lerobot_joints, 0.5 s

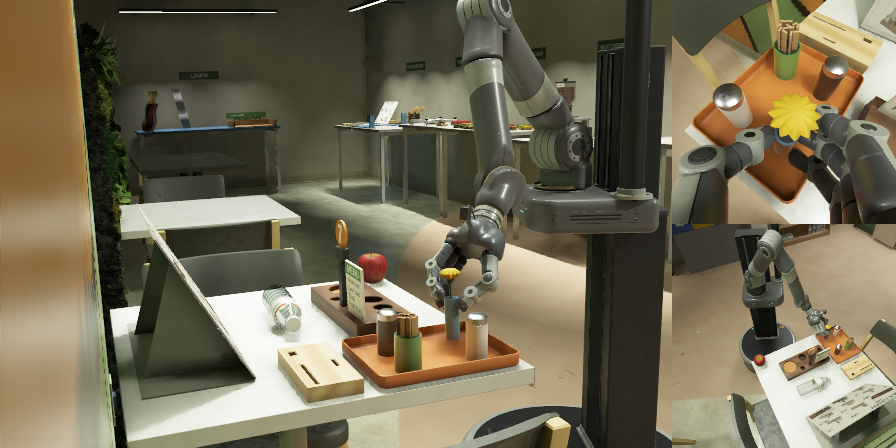R joints -28 33 30 138 26 -41 74, 360 458 818, 39 60 -69, 84 -55 0, 22, tips 0 -21 174, 30 16 177, 0 24 179, -30 17 176. Torso joints 679. Base. Camera 482 1779 1214, 7 -98 -18, -100 -7 -3
{"j1.pos": -27.9, "j2.pos": 33.1, "j3.pos": 30.4, "j4.pos": 138.4, "j5.pos": 26.4, "j6.pos": -41.4, "j7.pos": 74.3, "grip.pos": 14, "thumb_x.pos": 0.0, "thumb_y.pos": -20.7, "thumb_z.pos": 174.4, "index_x.pos": 30.3, "index_y.pos": 16.3, "index_z.pos": 176.5, "middle_x.pos": 0.0, "middle_y.pos": 24.2, "middle_z.pos": 178.5, "ring_x.pos": -30.3, "ring_y.pos": 16.6, "ring_z.pos": 176.4, "t1.pos": 679.5, "forward.pos": 0.0, "left.pos": 0.0, "turn_left.pos": 0.0}

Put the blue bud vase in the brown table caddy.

{"j1.pos": -27.0, "j2.pos": 28.0, "j3.pos": 31.5, "j4.pos": 139.0, "j5.pos": 26.4, "j6.pos": -36.4, "j7.pos": 73.4, "grip.pos": 4, "thumb_x.pos": 0.0, "thumb_y.pos": -14.3, "thumb_z.pos": 172.2, "index_x.pos": 30.3, "index_y.pos": 15.8, "index_z.pos": 176.3, "middle_x.pos": 0.0, "middle_y.pos": 13.4, "middle_z.pos": 175.4, "ring_x.pos": -30.3, "ring_y.pos": 16.1, "ring_z.pos": 176.2, "t1.pos": 679.5, "forward.pos": -0.1, "left.pos": 0.0, "turn_left.pos": 0.0}
